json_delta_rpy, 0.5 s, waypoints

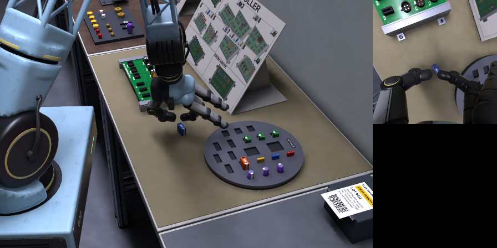R 359 445 49, 10 26 -96, 99 -12 7, 10, tips 0 -18 158, 30 125 157, 0 15 160, -30 125 157. Camera 346 -684 919, 2 79 -62, 100 -3 0

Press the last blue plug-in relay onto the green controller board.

{"arm": {"position": {"x": 6.2, "y": 4.1, "z": -6.2}, "rotation": {"roll": -15.4, "pitch": 2.5, "yaw": 30.5}, "thumb": {"thumb_x": 0.0, "thumb_y": 0.3, "thumb_z": -0.1}, "index": {"index_x": 0.0, "index_y": -0.4, "index_z": 0.6}, "middle": {"middle_x": 0.0, "middle_y": -0.4, "middle_z": -0.4}, "ring": {"ring_x": 0.0, "ring_y": 0.5, "ring_z": 0.7}}}
